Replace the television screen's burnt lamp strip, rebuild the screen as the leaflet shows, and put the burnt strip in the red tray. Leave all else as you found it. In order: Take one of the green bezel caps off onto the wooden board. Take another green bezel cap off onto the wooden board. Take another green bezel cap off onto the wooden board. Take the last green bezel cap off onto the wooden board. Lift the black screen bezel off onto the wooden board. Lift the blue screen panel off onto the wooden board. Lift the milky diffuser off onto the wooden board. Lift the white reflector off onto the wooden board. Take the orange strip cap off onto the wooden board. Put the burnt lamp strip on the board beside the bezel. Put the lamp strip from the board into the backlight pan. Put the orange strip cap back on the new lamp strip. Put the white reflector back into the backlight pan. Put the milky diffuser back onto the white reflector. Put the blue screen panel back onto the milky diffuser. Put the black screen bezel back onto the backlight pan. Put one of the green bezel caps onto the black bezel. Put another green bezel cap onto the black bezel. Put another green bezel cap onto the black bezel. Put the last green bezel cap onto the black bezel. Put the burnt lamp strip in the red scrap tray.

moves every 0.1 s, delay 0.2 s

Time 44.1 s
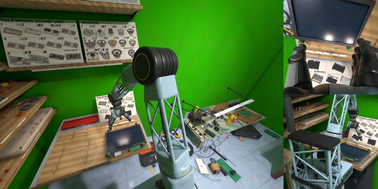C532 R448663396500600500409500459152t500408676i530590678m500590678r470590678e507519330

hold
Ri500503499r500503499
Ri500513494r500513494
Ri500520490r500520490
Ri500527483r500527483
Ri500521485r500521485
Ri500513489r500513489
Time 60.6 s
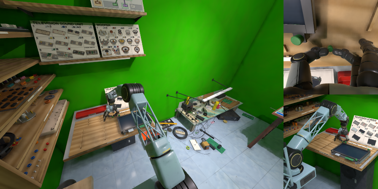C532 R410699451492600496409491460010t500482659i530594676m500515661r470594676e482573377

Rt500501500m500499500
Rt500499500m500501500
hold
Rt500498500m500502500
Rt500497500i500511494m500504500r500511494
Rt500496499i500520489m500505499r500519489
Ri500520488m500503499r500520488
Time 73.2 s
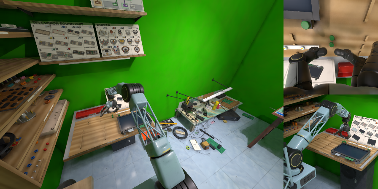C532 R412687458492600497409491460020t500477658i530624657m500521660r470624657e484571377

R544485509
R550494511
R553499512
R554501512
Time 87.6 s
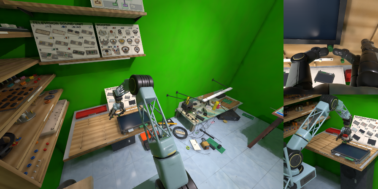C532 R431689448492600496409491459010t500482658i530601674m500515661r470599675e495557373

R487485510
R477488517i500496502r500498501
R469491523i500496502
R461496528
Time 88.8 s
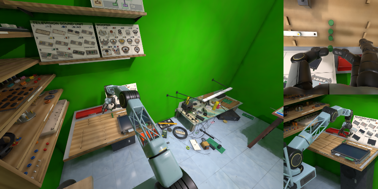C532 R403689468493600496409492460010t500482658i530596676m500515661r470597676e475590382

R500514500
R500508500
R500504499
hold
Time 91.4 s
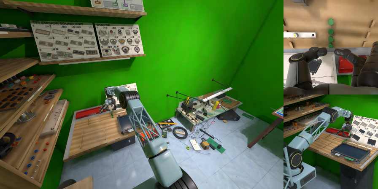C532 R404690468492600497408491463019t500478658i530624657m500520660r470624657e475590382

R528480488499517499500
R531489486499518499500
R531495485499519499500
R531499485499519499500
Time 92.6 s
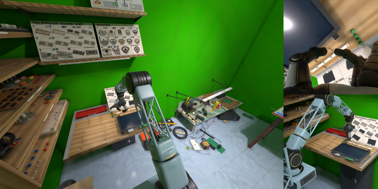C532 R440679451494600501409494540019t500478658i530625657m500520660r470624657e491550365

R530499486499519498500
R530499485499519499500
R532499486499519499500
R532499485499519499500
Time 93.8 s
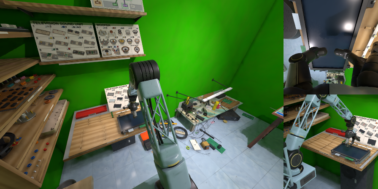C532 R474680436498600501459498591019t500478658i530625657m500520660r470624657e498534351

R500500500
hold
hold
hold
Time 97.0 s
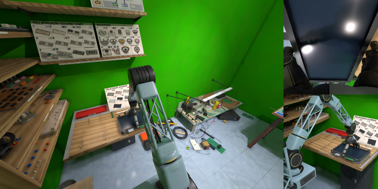C532 R474696436499600501459498591152t500380656i530618661m500618661r470618660e496542359

Rt500505503i500499500m500499500r500499500
Rt500515509i500496502m500496502r500496502
Rt500526516i500491505m500492505r500492505
Rt500528516i500488507m500488507r500488507
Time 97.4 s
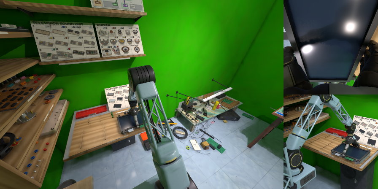C532 R474696436499600502459498591152t500381656i530612664m500613664r470612664e496542359

R500501500i500487508
Rt500525514
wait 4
R500501500
R500499500
R500496500
R500493500
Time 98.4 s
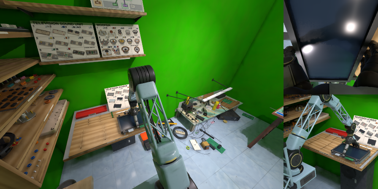C532 R474696436500600501459499591152t500384659i530613663m500613663r470613663e496542359

R500489500
R499486500
R495483498
R488482496
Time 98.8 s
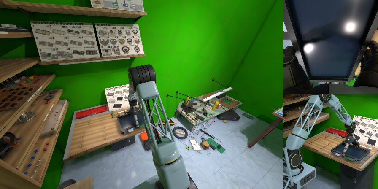C532 R474693436499600501459498591152t500385659i530613663m500613663r470613663e496540357

R478483491
R468486486
R458491480
R451497477t500524513i500486508m500487507e474499484
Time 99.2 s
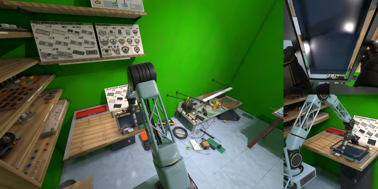C532 R469686434499600502459498591152t500385659i530613663m500613663r470613663e495537353

R448500476
R447500475
R448500477
R448500478
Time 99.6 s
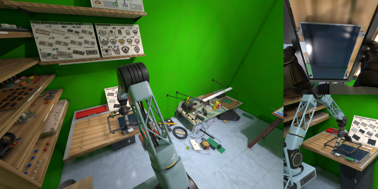C532 R450684425499600501459498591152t500385659i530613663m500613663r470613663e485536346

R448500478
R448499478
R448499478
R449500478t500523513
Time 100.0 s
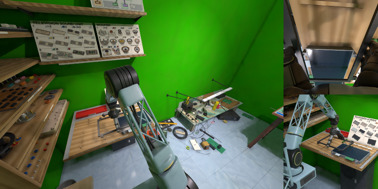C532 R425684414500600501459499591152t500385659i530613663m500613663r470613663e472539340

R448501477
R447500477
R449501478
R453503480
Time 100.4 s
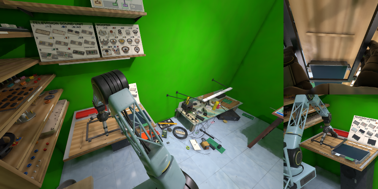C532 R402685404500600501459499591152t500384659i530613663m500613663r470613663e461544335

R460509483
R467515486
R477520490
R486520493
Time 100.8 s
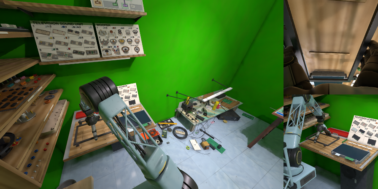C532 R385686397500600501459499591152t500384659i530613663m500613663r470613663e454549332

R493516497t500522512i500486508m500487508r500487507
R496510499
R498505499
hold
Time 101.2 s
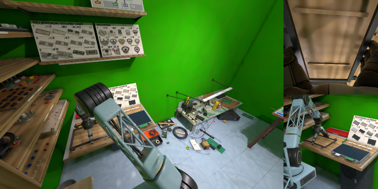C532 R378695394500600501459499591152t500384659i530613663m500613663r470613663e448555332

hold
hold
R501499500
hold
R501499500
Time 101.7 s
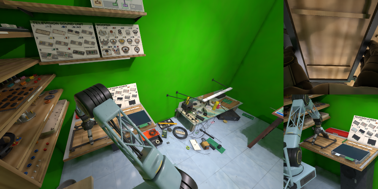C532 R378696393499600501459499591152t500384659i530613664m500613664r470612664e447556333

R501499500
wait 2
R501503500
R501507500499500501500
R501511501
R501511501
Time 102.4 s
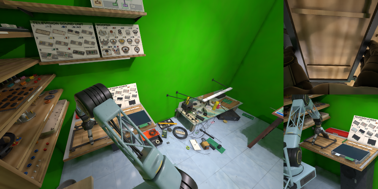C532 R378696393499600501459498591152t500384659i530613664m500613664r470612664e447556333

R500508500
R500505500
hold
Rt500516510i500490506m500490506r500491506
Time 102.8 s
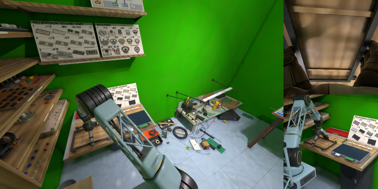C532 R378701393499600500459499591152t500384659i530613664m500613664r470612664e447558335

Rt500505504i500497502m500497502r500497502
Rt500500499i500501500m500501500r500501500
Rt500500499
Rt500500499i500501499m500501499r500501499
Rt500499499i500501499m500501499r500501499
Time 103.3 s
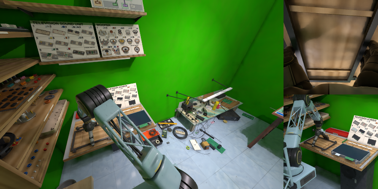C532 R378701393499600501459499591152t500383658i530614663m500614663r470613663e446558335

Ri500502499r500502499
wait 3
R500497500
R500494500
R500489500m500501500
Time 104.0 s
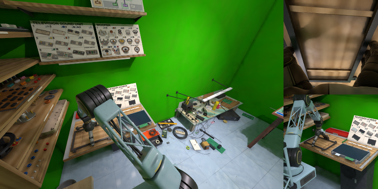C532 R378701393499600501459499591152t500382656i530617662m500615662r470617661e446558335

R500485499t500499500i500501499m500502499r500502499
R501481499m500502499
R501479499m500502499
R500475500i500501499m500501499
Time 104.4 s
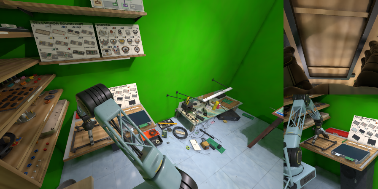C532 R378697393498600501459499591152t500381656i530617662m500617662r470617661e448556334

R499474501t500500499
R499477501m500500499
R500484500
R500492500
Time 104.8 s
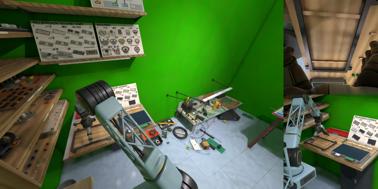C532 R378687393498600501459499591152t500381656i530618660m500618661r470619660e451551331

hold
hold
hold
hold
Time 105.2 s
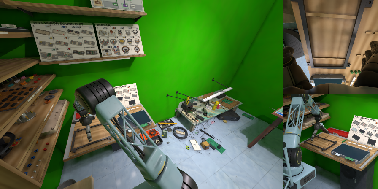C532 R378683393499600501459499591152t500381655i530618660m500617661r470619660e452549331

hold
Rt500503504i500501499m500498502r500501499
Rt500512511i500502499m500489509r500503498
Rt500521517i500502500m500479515r500505497
Rt500524517i500505497m500477515r500501500
Ri500504498m500483509r500500501
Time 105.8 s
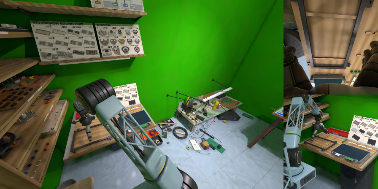C532 R378683393499600501459499591152t500389664i530620659m500608669r470622658e452549331

Ri500503498m500491504r500502499
hold
hold
R506500501501502501500t500503500m500497500
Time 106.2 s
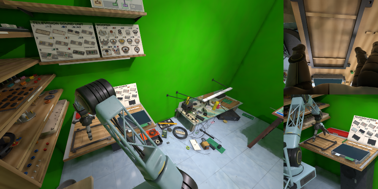C532 R378683393499600501459499591152t500406676i530624657m500591678r470625657e452549331

R513499502501504502500t500505500m500494500
R524499504501508503500t500508500m500492500e512486495
R534500505501512504500t500509500m500491500
R543499505502515505500t500510500m500490500
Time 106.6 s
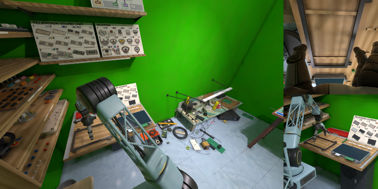C532 R381683394497600502463497593151t500411676i530624657m500586678r470625657e454547330

R550498507503516506500t500509500m500490500
R551499507503517506500t500507500m500490500
R550500507502517506500t500506499m500489500
R549501507502517506500t500506499m500489500
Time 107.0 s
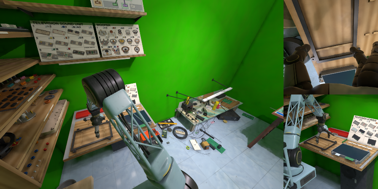C532 R400683397490599507485492598127t500423677i530624657m500573678r470625657e463538328

R551500507502517506500t500507499m500489500
R551500506502517506500t500508500m500495500
R550500505503517506500t500508500m500495500
R551500506503517506500t500509500
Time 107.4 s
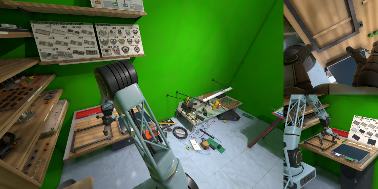C532 R421683400483598513511489599106t500430676i530624657m500560678r470625657e475530327

R551500507502517506500t500501500m500498500
R547500507502516506500t500505501i500497503m500487500r500497502
R542500506502515505500t500499500i500501500m500499500r500499500
R536499505502513505500t500503500r500501499
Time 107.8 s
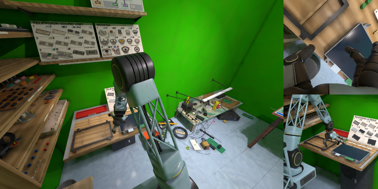C532 R442683403478595522537487592097t500436676i530624657m500557678r470625657e489524328

R531500504502511504500i500501499m500502500
R528501504501510503500t500504500m500502500
R526502502501509503500m500502500
R525500503501509503500m500502500
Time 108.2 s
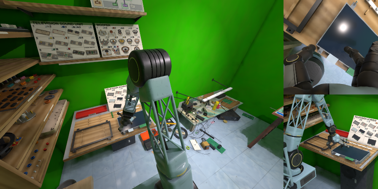C532 R457683405476593529554488583092t500439676i530623658m500554678r470625656e502521331

R525499503501509503500i500503497
R523499503501508503500
R523499504501508503500
R525499504502508504500
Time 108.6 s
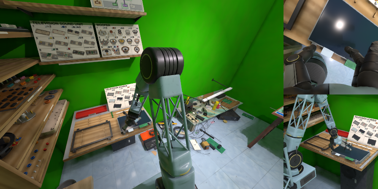C532 R467683407477591534565489575092t500441676i530623659m500556678r470625656e512520333

R525500502502509504500
R528500502501510504500
R529499502501510504500e527500501
R531499503502510504500e525500499
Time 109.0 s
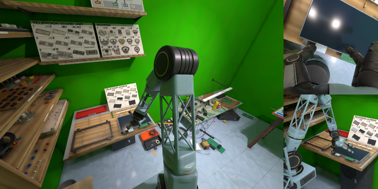C532 R478683408477589539575491566092t500441676i530623659m500556678r470625657e525520336

R535500504502512504500e527500499
R538500505502513505500e529501499
R536502505502513505500
R530503503502511504500
